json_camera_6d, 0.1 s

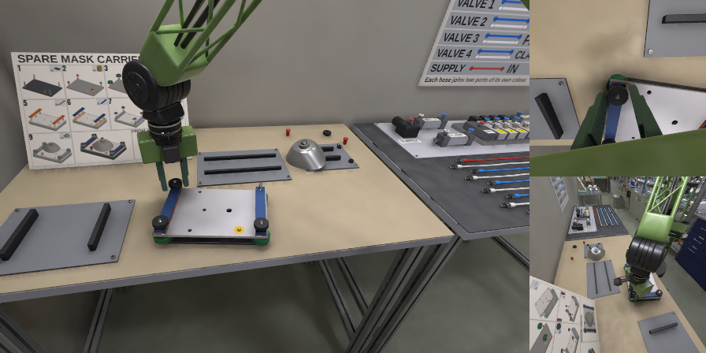R -210 23 634, -6 81 58, 91 -20 37, 37. Base. Camera 446, 6 -81 -58
{"arm": {"position": [-0.210, 0.023, 0.634], "rotation": [-0.417, -0.552, 0.722, 0.907, -0.200, 0.371], "gripper": 0.037}, "base": [0.000, 0.000, 0.000]}

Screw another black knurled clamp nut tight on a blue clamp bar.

{"arm": {"position": [-0.208, 0.023, 0.635], "rotation": [-0.702, -0.450, 0.552, 0.709, -0.376, 0.596], "gripper": 0.037}, "base": [0.000, 0.000, 0.000]}
